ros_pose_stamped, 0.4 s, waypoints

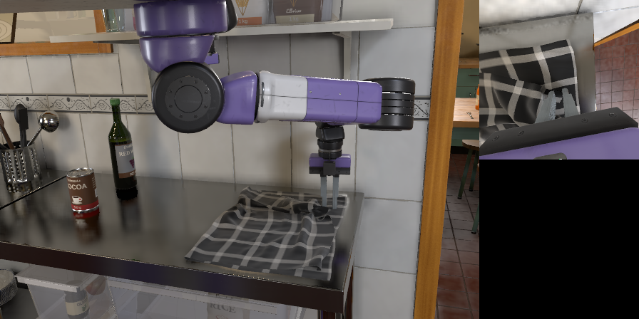R 785 227 899, 0 0 -100, 78 -63 0, 17. Camera 56 -740 1416, 41 86 -30, 90 -44 -5
pose: {position: {x: 0.7851, y: 0.2268, z: 0.8992}, orientation: {x: 0.903, y: 0.429, z: 0.000, w: 0.000}}
gripper: {position: 0.0174}

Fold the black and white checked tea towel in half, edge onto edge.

pose: {position: {x: 0.7857, y: 0.2270, z: 0.8929}, orientation: {x: 0.903, y: 0.430, z: 0.001, w: -0.001}}
gripper: {position: 0.0084}
